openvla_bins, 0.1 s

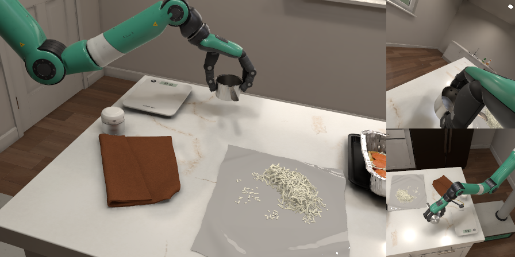R 106 -131 1042, 11 84 53, 99 -9 -7, 69, tips 22 10 153, 30 101 155, 6 99 155. Camera 544, 7 -84 -53

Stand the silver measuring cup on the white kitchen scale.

110 124 133 128 128 128 117 128 128 128 128 128 128 128 128 128
